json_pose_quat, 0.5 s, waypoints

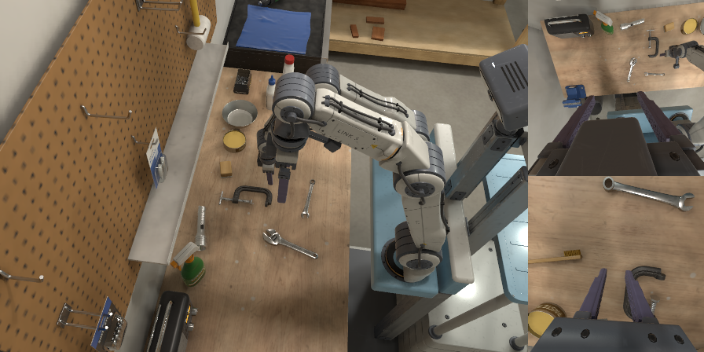R 687 -178 54, -8 -7 -99, -1 100 -7, 34. L 635 185 611, 0 0 -100, 0 -100 0, 80. Camera 633 657 1341, 5 -54 -84, -99 -13 2
{"right": {"position": [0.687, -0.178, 0.054], "rotation": [0.041, 0.004, -0.999, 0.036], "gripper": 0.034}, "left": {"position": [0.635, 0.185, 0.611], "rotation": [0.001, -1.000, 0.000, 0.000], "gripper": 0.080}}

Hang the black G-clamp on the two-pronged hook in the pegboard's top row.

{"right": {"position": [0.736, -0.152, 0.043], "rotation": [0.043, -0.003, -0.998, 0.037]}}
